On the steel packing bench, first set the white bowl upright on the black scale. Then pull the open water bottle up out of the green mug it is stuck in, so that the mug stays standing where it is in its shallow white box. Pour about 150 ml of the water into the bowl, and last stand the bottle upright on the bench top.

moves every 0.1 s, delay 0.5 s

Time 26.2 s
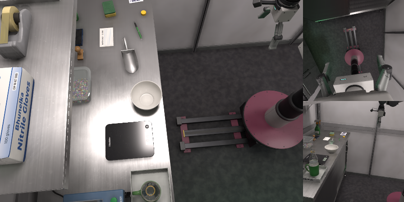C568 R613685393500600500491500600126e732580387

hold
B504500500
B514500500
B528500500
B542500500
B552500500
B557500500
B559500501
B558500501
B553500500
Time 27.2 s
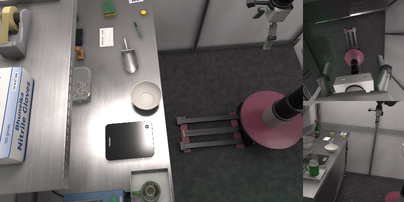C568 R602685392500600500491500600126e721580386

B544500500
B533500500
B520500500
hold
hold
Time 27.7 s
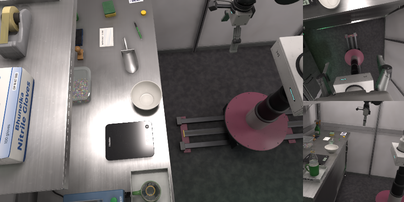C568 R573685389500600500491500600126e695580384

R494505500498500500495 B500500500
R481513499495500500485
R466523499492500499500
R460530499489500499485
R452535499487500499500
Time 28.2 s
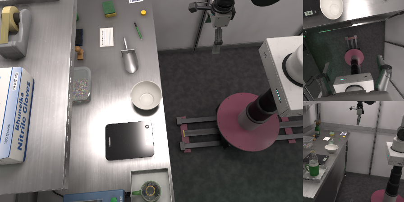C568 R560685388500600500491500600126e679580382

R446539498486500499483
R446539498485500499500
R446539498485500499483
R445540499485500499500
R445540499485500499483
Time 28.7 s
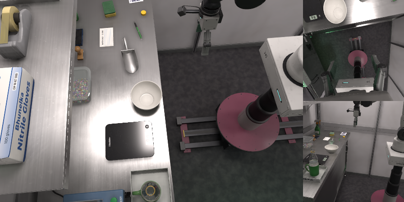C568 R547694387501599488491512599099e660581384

R445540498485500500500
R446540498485501500485
R447541496486501500500
R450543494486500499493
R458544491488500499500
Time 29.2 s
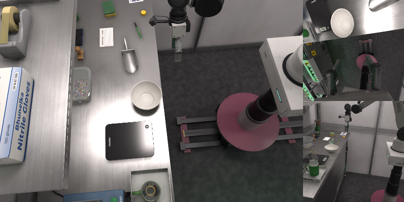C568 R523712386504594466491534594070e627592390

R466543490490500500500
R477535489
R485526491496500500500
R492515495
R497507498
